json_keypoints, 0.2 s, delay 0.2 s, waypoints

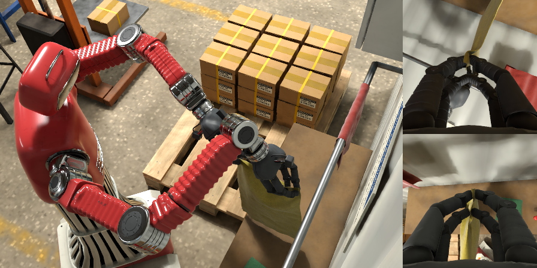R 635 -488 325, 47 -37 -80, -71 -70 -9, 0, tips 18 0 145, 18 12 148, -18 8 148, -18 -6 148. L 543 -366 345, 40 -78 -48, 70 60 -38, 0, tips 19 4 148, 18 -8 147, -18 -5 147, -18 4 147. Camera 327 -979 1352, 11 58 -81, 96 -28 -8
{"right": {"points": [578.2, -443.2, 420.6, 641.8, -481.2, 325.7, 627.6, -495.1, 323.8], "thumb": [18.0, 0.0, 145.4], "index": [18.4, 11.6, 147.9], "middle": [-18.4, 7.8, 147.6], "ring": [-18.4, -6.1, 147.7]}, "left": {"points": [494.5, -272.9, 403.3, 550.0, -360.1, 341.5, 536.0, -372.1, 349.1], "thumb": [19.0, 4.0, 148.2], "index": [18.4, -8.1, 147.2], "middle": [-18.4, -5.3, 147.2], "ring": [-18.4, 3.7, 147.3]}}

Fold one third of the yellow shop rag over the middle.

{"right": {"points": [579.1, -432.4, 406.4, 642.5, -470.0, 311.2, 628.3, -484.0, 309.4], "thumb": [18.6, 27.1, 126.4], "index": [18.4, -32.3, 116.5], "middle": [-18.4, -35.3, 115.5], "ring": [-18.4, 37.7, 113.8]}, "left": {"points": [493.6, -263.4, 390.2, 549.0, -350.1, 327.8, 535.0, -362.2, 335.3], "thumb": [18.5, -29.2, 125.3], "index": [18.4, 34.8, 114.8], "middle": [-18.4, 35.8, 115.1], "ring": [-18.4, -37.5, 114.1]}}
